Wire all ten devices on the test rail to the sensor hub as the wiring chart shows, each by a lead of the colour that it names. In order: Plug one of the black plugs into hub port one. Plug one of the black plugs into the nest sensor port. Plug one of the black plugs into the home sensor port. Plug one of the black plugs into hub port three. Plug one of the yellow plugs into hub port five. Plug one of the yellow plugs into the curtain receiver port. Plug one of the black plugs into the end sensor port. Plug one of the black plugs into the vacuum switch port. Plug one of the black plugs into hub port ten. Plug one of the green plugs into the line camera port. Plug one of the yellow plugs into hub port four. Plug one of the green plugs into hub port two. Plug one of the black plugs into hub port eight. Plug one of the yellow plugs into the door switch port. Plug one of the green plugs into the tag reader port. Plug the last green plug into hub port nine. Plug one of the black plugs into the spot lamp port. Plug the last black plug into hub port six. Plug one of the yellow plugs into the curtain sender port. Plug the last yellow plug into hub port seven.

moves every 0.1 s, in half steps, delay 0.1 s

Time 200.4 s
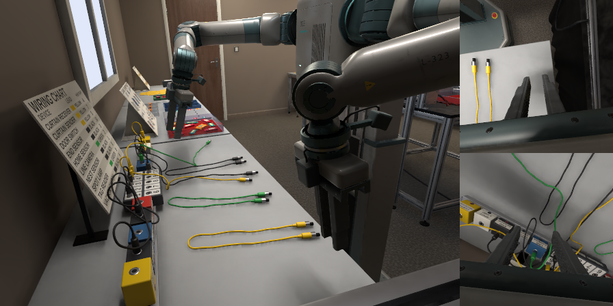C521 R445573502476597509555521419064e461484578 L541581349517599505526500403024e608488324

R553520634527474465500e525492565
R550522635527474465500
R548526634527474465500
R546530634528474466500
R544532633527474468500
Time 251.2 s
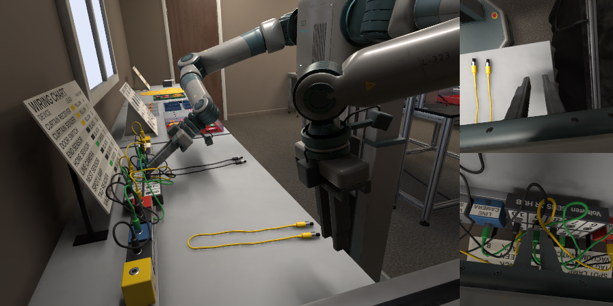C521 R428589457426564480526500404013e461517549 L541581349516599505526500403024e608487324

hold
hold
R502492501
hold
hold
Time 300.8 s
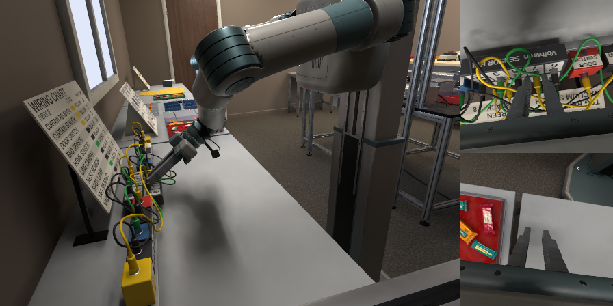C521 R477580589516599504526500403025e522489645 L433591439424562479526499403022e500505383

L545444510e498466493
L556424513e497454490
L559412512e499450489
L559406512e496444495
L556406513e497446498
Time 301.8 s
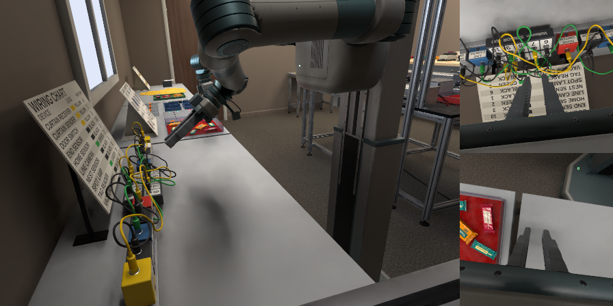C521 R477580589517599504526500403025e522489645 L451562444424562479526499403022e499487380

hold
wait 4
L504498501
hold
hold
hold
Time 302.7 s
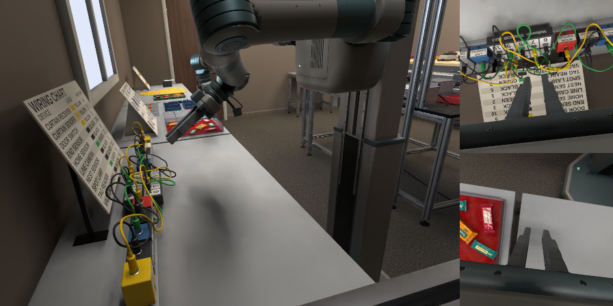C521 R477580589516599504526500403025e522489645 L451561445424562479526499403022e499486381

hold
hold
hold
hold
hold
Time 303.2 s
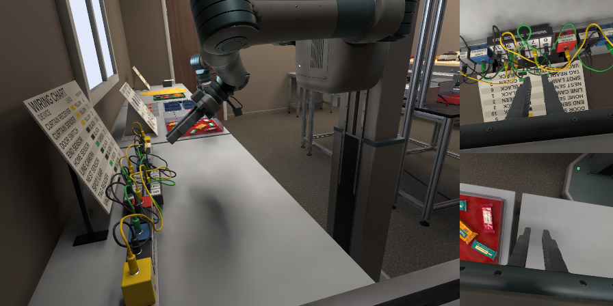C521 R477580589516599504526500403025e522489645 L451561445424562479526499403022e499486381

hold
hold
hold
hold
hold
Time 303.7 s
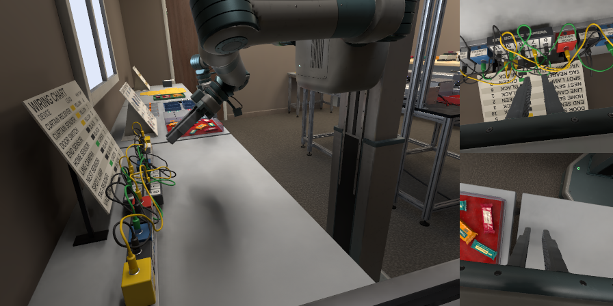C521 R477580589516599504526500403025e522489645 L451561445424562479526499403022e499486381

done
